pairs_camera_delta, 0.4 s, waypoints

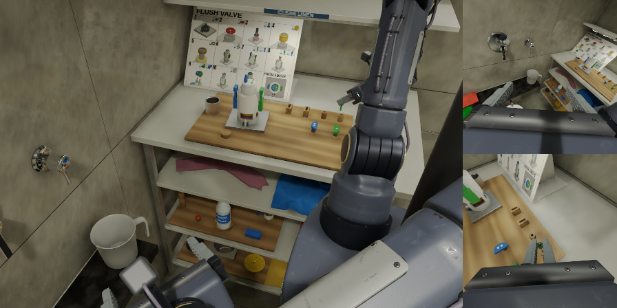R 360 -173 1185, -46 22 86, 75 -42 51, 11. L -98 151 469, -41 -16 90, 83 -47 30, 110. Base. Camera 707, -1 -78 -63

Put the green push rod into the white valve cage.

R: position x=-122 y=-57 z=-46 rotation rx=-0.2 ry=-11.4 rz=-9.4 grip=-10 | L: position x=+0 y=+1 z=+0 rotation rx=+0.1 ry=+0.0 rz=+0.0 | base forward=+0 left=+0 turn_left=+0.0
